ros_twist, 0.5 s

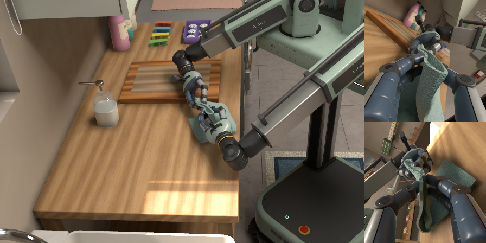R 491 -235 70, 40 90 -18, 45 -36 -82, 4, tips 0 -13 147, 12 6 147, -12 9 148. L 515 -172 81, -37 -93 0, -78 31 55, 3, tips 0 12 146, 12 -8 148, -12 -8 147. Camera 1302 800 1051, -45 -64 -62, -77 63 -9

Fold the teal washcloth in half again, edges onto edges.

right_twist: {linear: {x: 0.000, y: 0.000, z: 0.000}, angular: {x: 0.00, y: 0.00, z: 0.00}}
right_gripper: {position: 0.000}
right_thumb: {thumb_x: 0.000, thumb_y: 0.000, thumb_z: 0.000}
right_index: {index_x: 0.000, index_y: 0.000, index_z: 0.000}
right_middle: {middle_x: 0.000, middle_y: 0.000, middle_z: 0.000}
left_twist: {linear: {x: 0.000, y: 0.000, z: 0.000}, angular: {x: 0.00, y: 0.00, z: 0.00}}
left_gripper: {position: 0.028}
left_thumb: {thumb_x: 0.000, thumb_y: 0.045, thumb_z: 0.008}
left_index: {index_x: 0.000, index_y: -0.048, index_z: 0.006}
left_middle: {middle_x: 0.000, middle_y: -0.043, middle_z: 0.006}
